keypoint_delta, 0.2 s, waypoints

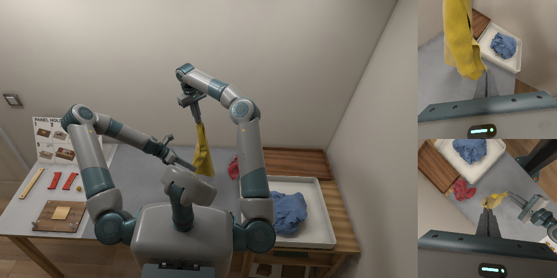R -39 874 1011, 20 98 -8, -81 12 -57, 2. L -67 1088 888, 77 64 -1, 35 -44 -83, 2. Base. Camera 1349, 1 70 71, 100 -2 0

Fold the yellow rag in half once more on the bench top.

R512507506488502502493501509 L515467483479525506478522495 B500500500
